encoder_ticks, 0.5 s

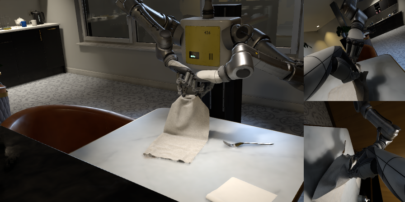R joints 118 29 -109 99 -132 9 -151, 580 171 174, 58 23 -78, -23 97 10, 0, tips 17 42 137, 19 56 136, 7 49 68, -11 47 60. L joints 32 62 -13 112 116 -68 -29, 561 234 174, -7 -43 -90, -30 87 -40, 0, tips 17 -39 135, 19 -54 135, 7 -48 68, -11 -46 60. Torso joints 603. Camera 1631 878 588, -72 -61 -33, -62 78 -6
3388,2380,812,3169,543,2149,335,0,17,42,137,19,56,136,7,49,68,-11,47,60,2414,2756,1901,3324,3368,1274,1722,0,17,-39,135,19,-54,135,7,-48,68,-11,-46,60,603

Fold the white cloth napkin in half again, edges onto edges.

3394,2363,787,3131,546,2109,341,0,20,65,129,21,37,129,7,49,68,-11,47,60,2434,2742,1891,3288,3364,1259,1707,0,21,-72,120,24,-22,117,7,-49,68,-11,-46,60,603
